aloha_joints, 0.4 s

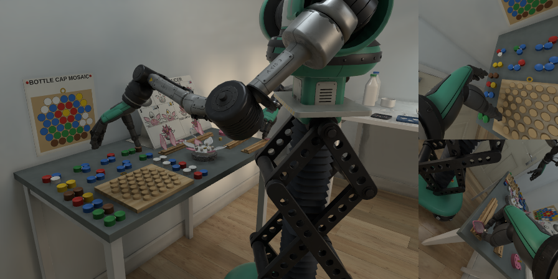R joints -54 11 54 93 94 -83 -133, 22 -476 33, 23 -5 -97, 49 87 7, 2, tips 15 34 125, 16 59 126, 6 43 74, -10 41 66, -22 39 59. L joints 45 15 -56 85 14 -76 53, 549 14 166, 0 0 -100, -100 0 0, 96, tips 15 12 123, 21 -106 124, 4 -106 125, -13 -107 122, -28 -104 102. Torso joints 355. Base. Camera 279 882 476, 0 -95 -32, -100 0 1
[0.780, 0.265, -0.976, 1.489, 0.243, -1.334, 0.923, 1.00, 0.015, 0.012, 0.123, 0.021, -0.106, 0.124, 0.004, -0.106, 0.125, -0.013, -0.107, 0.122, -0.028, -0.104, 0.102, -0.941, 0.198, 0.941, 1.627, 1.639, -1.441, -2.318, 0.02, 0.015, 0.034, 0.125, 0.016, 0.059, 0.126, 0.006, 0.043, 0.074, -0.010, 0.041, 0.066, -0.022, 0.039, 0.059, 0.355, 0.000, 0.000, 0.000]

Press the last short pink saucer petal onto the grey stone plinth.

[0.780, 0.265, -0.976, 1.489, 0.243, -1.334, 0.923, 1.00, 0.015, 0.012, 0.123, 0.021, -0.106, 0.124, 0.004, -0.106, 0.125, -0.013, -0.107, 0.122, -0.028, -0.104, 0.102, -0.949, 0.196, 0.948, 1.642, 1.643, -1.445, -2.309, 0.00, 0.016, 0.041, 0.123, 0.017, 0.052, 0.124, 0.006, 0.043, 0.071, -0.010, 0.041, 0.063, -0.021, 0.039, 0.057, 0.355, 0.000, 0.000, 0.000]
